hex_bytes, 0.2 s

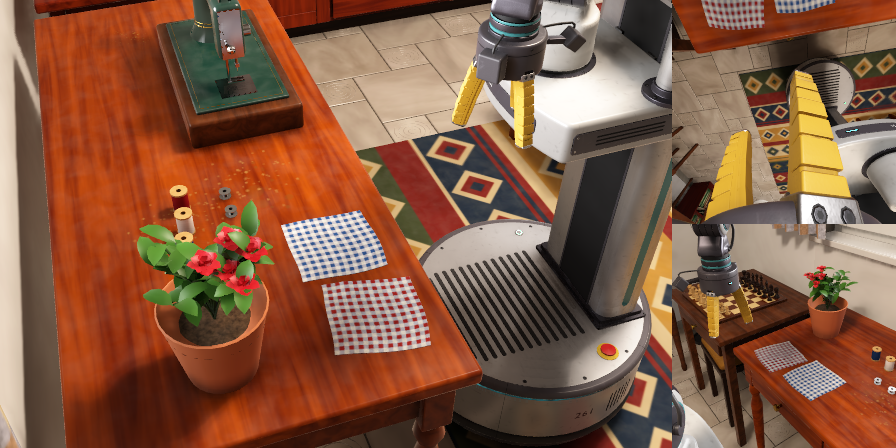R 219 632 907, 0 100 0, -42 0 91, 84. Camera 1631, -1 67 74, 100 2 0

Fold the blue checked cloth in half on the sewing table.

9D09198FE7FB7F96DE90E
